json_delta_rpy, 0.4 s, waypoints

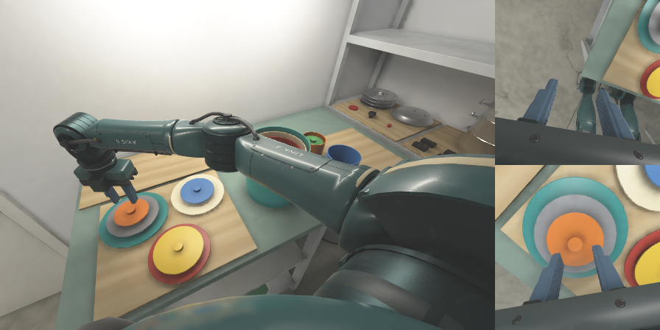R 564 28 102, 0 0 -100, -58 -81 0, 38. L 420 274 282, 0 0 -100, 0 -100 0, 50. Base. Head -35 42. Camera 98 -48 527, 61 -43 -67, -57 -82 0

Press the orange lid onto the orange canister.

{"right": {"position": {"x": 2.4, "y": 4.3, "z": -45.8}, "rotation": {"roll": 0.3, "pitch": -0.1, "yaw": 0.0}}, "left": {"position": {"x": 0.1, "y": 0.1, "z": -0.1}}, "base": {"forward": 0.0, "left": 0.1, "turn_left": 0.0}}
